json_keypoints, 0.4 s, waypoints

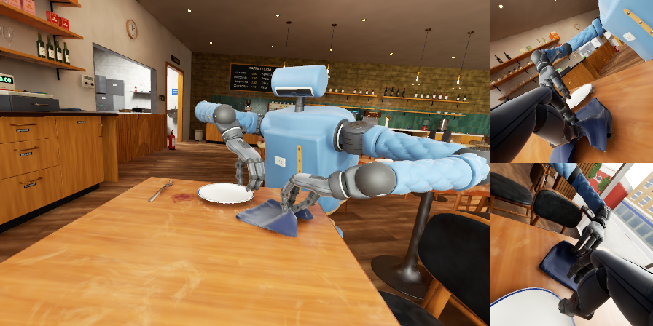R 534 114 74, 1 -1 -100, -12 99 -1, 41, tips 17 18 124, 26 75 125, 6 75 124, -15 76 121. L 503 259 47, 8 -47 -88, -15 87 -47, 0, tips 16 -36 124, 24 -51 125, 6 -52 125, -13 -48 121. Camera 991 597 279, -66 -72 -21, -75 66 7
{"right": {"points": [532.8, 115.0, 193.5, 537.4, 84.0, 73.8, 530.4, 144.2, 73.3], "thumb": [17.2, 17.9, 123.7], "index": [26.1, 74.9, 125.1], "middle": [5.6, 75.1, 124.3], "ring": [-15.1, 75.6, 121.2]}, "left": {"points": [493.5, 315.0, 152.4, 501.9, 267.9, 42.0, 504.9, 250.5, 51.4], "thumb": [15.7, -35.5, 123.6], "index": [23.8, -51.5, 125.2], "middle": [5.6, -52.2, 125.5], "ring": [-12.6, -47.7, 121.3]}}

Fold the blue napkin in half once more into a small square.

{"right": {"points": [533.1, 115.1, 193.2, 537.6, 84.2, 73.5, 530.6, 144.2, 72.9], "thumb": [16.7, 18.1, 123.8], "index": [26.0, 75.0, 124.9], "middle": [5.6, 75.2, 124.3], "ring": [-14.9, 76.6, 121.8]}, "left": {"points": [493.7, 319.1, 148.7, 500.9, 278.9, 35.4, 504.0, 260.9, 43.7], "thumb": [20.2, -64.6, 111.1], "index": [21.8, -32.3, 116.2], "middle": [5.6, -42.3, 119.8], "ring": [-13.2, -48.0, 121.2]}}
